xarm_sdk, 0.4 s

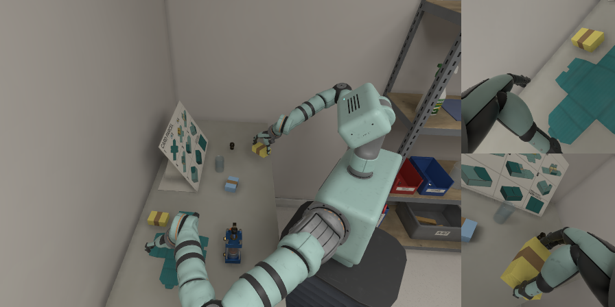R 464 -240 172, 0 0 -100, 99 -17 0, 71, tips 13 -2 104, 18 81 105, 3 82 105. L 428 393 127, -8 -12 -99, -89 -44 13, 81, tips 13 31 89, 17 -110 92, 3 -111 91. Base. Camera -22 689 958, 46 -64 -62, -80 -60 3
right.set_servo_cartesian([464.2, -240.2, 171.8, 180.0, -0.1, 80.1])
right.set_gripper_position(753)
right.move_thumb(13.0, -2.5, 104.3)
right.move_index(17.6, 81.4, 105.3)
right.move_middle(3.3, 81.7, 105.4)
left.set_servo_cartesian([428.1, 392.6, 126.9, 172.7, -3.9, -62.9])
left.set_gripper_position(850)
left.move_thumb(13.3, 31.2, 89.2)
left.move_index(17.4, -110.5, 91.7)
left.move_middle(3.3, -110.6, 91.1)
base.move(0.0, 0.0, 0.0)

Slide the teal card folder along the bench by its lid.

right.set_servo_cartesian([464.4, -240.0, 173.0, 179.9, 0.0, 80.2])
right.set_gripper_position(598)
right.move_thumb(13.7, 15.6, 105.2)
right.move_index(17.7, 71.0, 107.0)
right.move_middle(3.5, 75.2, 105.3)
left.set_servo_cartesian([433.0, 389.1, 87.5, 176.2, -1.6, -59.7])
left.move_thumb(13.2, 31.3, 89.1)
left.move_index(17.4, -112.5, 88.7)
left.move_middle(3.3, -110.6, 90.6)
